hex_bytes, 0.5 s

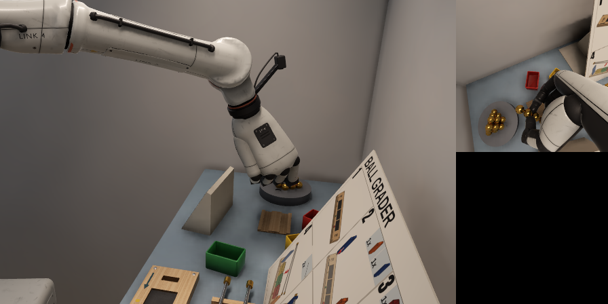R 118 367 825, 10 74 66, 55 52 -66, 2, tips 24 48 155, 26 78 158, 9 64 89, -14 60 80, -31 60 72. Base. Camera 484, 1 37 93, 100 -3 0

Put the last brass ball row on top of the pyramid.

8A477683899FA48CA5FFF800800800800800800800800800800800800800800800800800800
